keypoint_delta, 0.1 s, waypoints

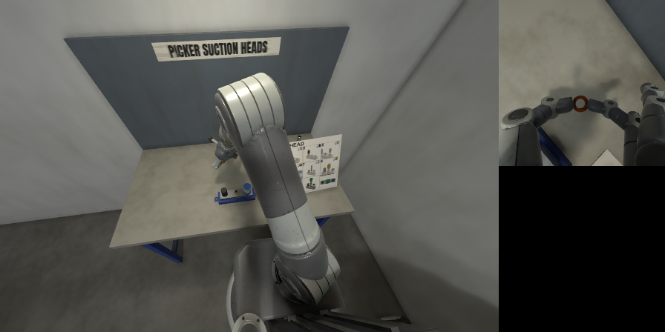R -148 701 599, -27 92 28, 54 -10 84, 21, tips 0 -25 158, 30 108 170, 0 19 160, -30 101 173. Base. Head -7 52. Camera 819, 0 78 62, 100 0 0

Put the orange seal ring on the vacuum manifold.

R563499419483493477448497459t500504498i500501500m500494497r500499500 B500500501 E502500
